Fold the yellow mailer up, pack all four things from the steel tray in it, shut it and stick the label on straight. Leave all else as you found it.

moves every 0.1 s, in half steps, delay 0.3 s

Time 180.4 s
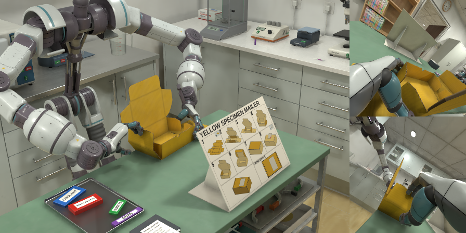C525 R452732686548565559541424550066t522515653i530601655m506602655e327664668 L500750745441538429423500564119t518532641i530354642m506354643e517693908

L499498503
Lt505499500
Lt505499500i499501500
Lt505499500
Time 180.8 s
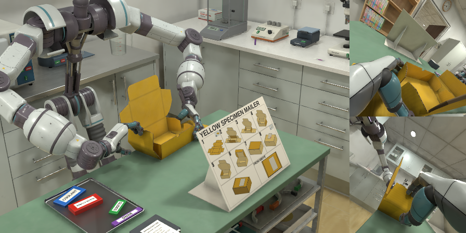C525 R452732686548565559541424550066t522515653i530601655m506602655e327664668 L500750745441538429423500564119t519531641i531354642m506354643e517693908

Lt505500500
hold
Li500501501
Lt502500500
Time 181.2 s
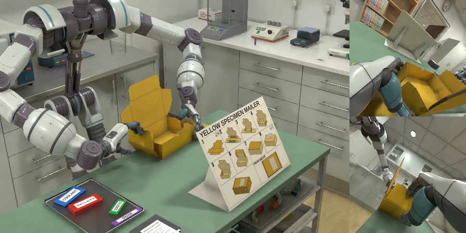C525 R452732686548565559541424550066t522515653i530601655m506602655e327664668 L500750746441538429423500564119t521529642i530354642m506354643e517693908

R502500503 Lt501500500
R507498507
R513498516 Lt499500500i500502501
R518496524500498500500
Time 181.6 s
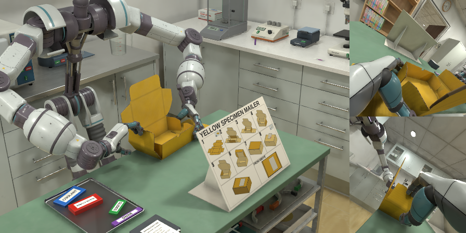C525 R452732686548565559541424550066t522515653i530601655m506602655e327664668 L500750746441538429423500564119t523529642i530353642m506354643e517693908

R522498529t500499500i500501500m500501500 Lt499500500
R526500531 Lt499500500
R527502533t500498500i500502500
R527504533i500502500m500501500e518502498 Lt499499500
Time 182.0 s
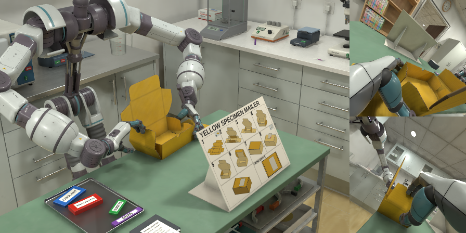C525 R456731690548565560540424551067t522515653i530601655m506602655e329665668 L500750746441538429423500564119t522530642i530354642m506354643e517693908

R524504532t500499500e518500498
R522506529498500501500
R521506527497500502500t500501500i500499500m500499500 L500500500
R518508524495500503500
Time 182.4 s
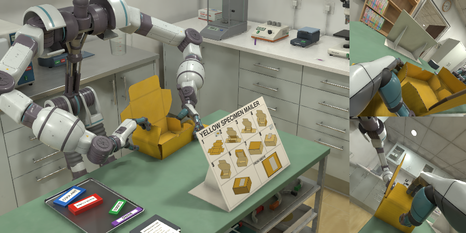C525 R461732697547565560540424551070t522513653i530603655m506603654e333665668 L500750746441538429423500564119t520529642i530354642m506354643e517693908

R516508521493502504500
R514510517493502504500t500505500i500497500m500499500 Lt501501500
R512510514493500504500t500501500i500499500
R511514512493500507500
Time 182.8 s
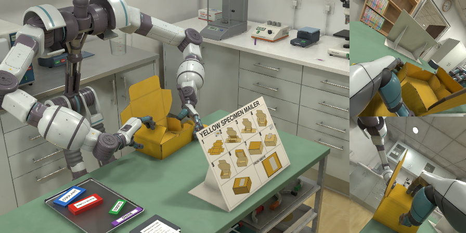C525 R465734702546568558542426553068t522514653i530602655m506603654e335665668 L500750746441538429423500564119t519529642i530354642m506354643e517693908

R509516511489500509500t500498500i500501500 Lt501500500
R509520511488500511500
R507516510488500508500
R504512507488500508500 Lt501500500
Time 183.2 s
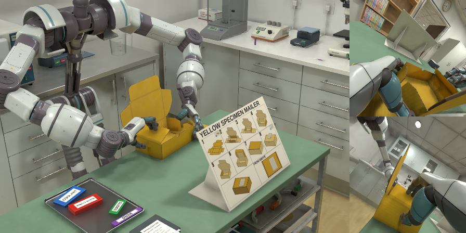C525 R467737704543573554545431557066t522515653i530601655m506602654e338664667 L500750746441538429423500564119t520530642i530354642m506354643e517693908

R502508503492500506500
Lt501499500
hold
hold
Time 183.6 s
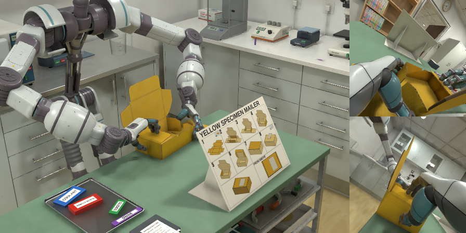C525 R468739705539578548549438561067t522515653i530601655m506602654e339661667 L500750746441538429423500564119t520530642i530354642m506354643e517693908

hold
R501504502496500505500t500501500
R503504501491500508500t500505500i500497500m500499500
R504506502488500511500t500507500i500496500m500498500
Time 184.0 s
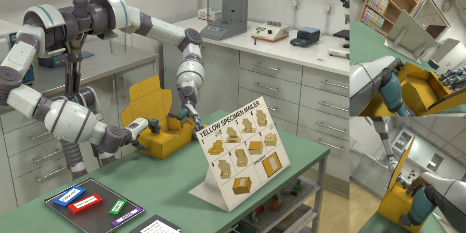C525 R468740705539579548549438562067t522515653i530602655m506602654e340661667 L500750746441538429423500564119t520529642i530354642m506354643e517693908

R502508503486500512500t500505500
R503510505484500513500 Lt501501499i500501500
R502508503484500513500t500504500i500495500m500496500
R501508502484500513500 Lt501501499
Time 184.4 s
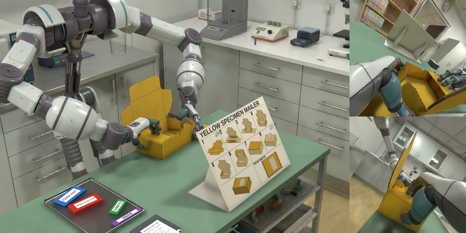C525 R468741705534584542553446566060t522520653i530599655m506601654e341657666 L500750746441538429423500564119t520529642i530354642m506354643e517693908

R501506502486500512500t500504500i500496500m500496500 Lt501503499
R501504502485498510500t500503500i500495500m500496500 Lt501503499
R500506500484498513500t500503499i500495499 Lt500502499
R500506500484500513500t500503499i500495499m500496499
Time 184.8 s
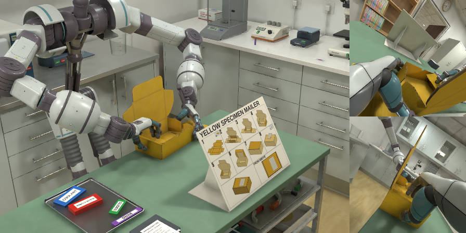C525 R468743706527590533557457570053t522524653i530596655m506597654e345650665 L500750746441538429423500564119t521527643i530354642m506354643e517694908

R500504500486500512500t500503500i500495500m500497500 Li501500501
R500504500488500508500t500502500
R502502499490500507500t500502500i500497500m500498500
R499502498493500504500t500503500i500496500m500497500
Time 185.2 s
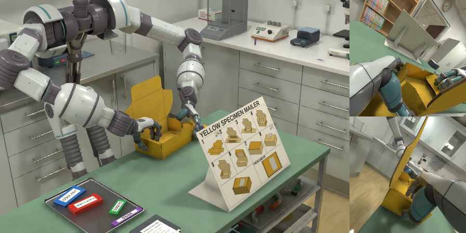C525 R468744705519595524559469574044t522528653i530592654m506593654e350643665 L500750746441538429423500564119t520528642i530354642m506354643e517693908

hold
Rt500503500i500496500m500497500 Li499500500
R500502500t500503500m500497500 Lt500501500
Ri500496499
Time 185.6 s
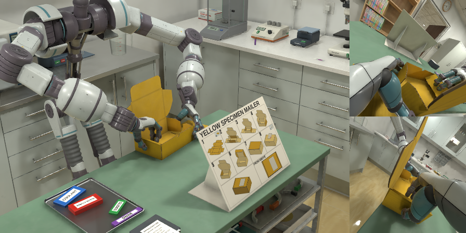C525 R468744705517597520560474576039t522531653i530589655m506590654e352639665 L500750746441538429423500564119t520528642i531354643m506354643e517693908

Rt500503499i500495499m500497499
R500502500498500501500t500504499 Li500500499
R500502500497500502500m500498500e513482501
R500500500494500506500e517476503
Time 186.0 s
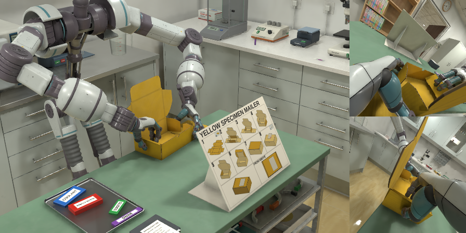C525 R468744705516597520560474576036t522532653i530587654m506588654e352639665 L500750746441538429423500564119t520529642i530354643m506354643e517693908

R500502500493500507500 Le499500498
R500504500491500508500
R498508501489500509500t500504499i500496499m500498499e518482502
R500504500488500508500e517482503 Li500500501
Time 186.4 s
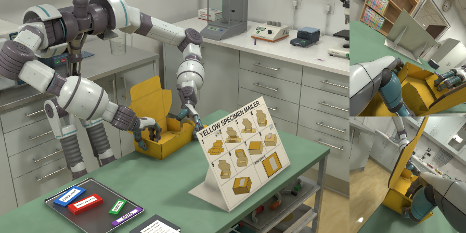C525 R468744705513598517561479576034t522533652i530586654m506587654e354635666 L500750746441538429423500564119t520529642i530354642m506354643e517693908

R499504498490500507500t500504500e514486503
R501502497492500506500t500505500i500497500m500498500e511486502
Rt500505499i500496500
Rt500506499i500494500m500497500 Li500501500
